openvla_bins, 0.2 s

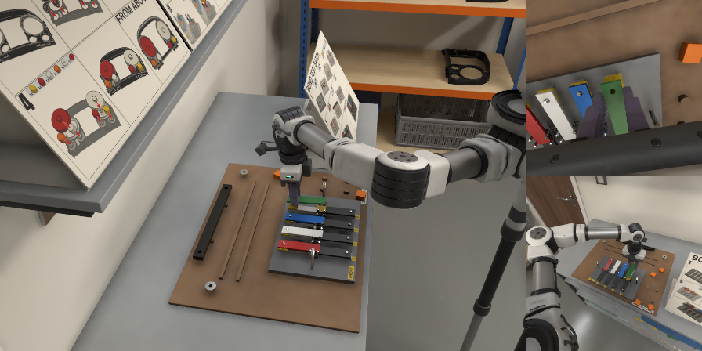R 83 55 1332, 9 80 59, 19 -60 78, 24. Base. Camera 915, -2 -80 -60

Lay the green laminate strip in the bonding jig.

130 129 130 128 128 128 35 128 128 128
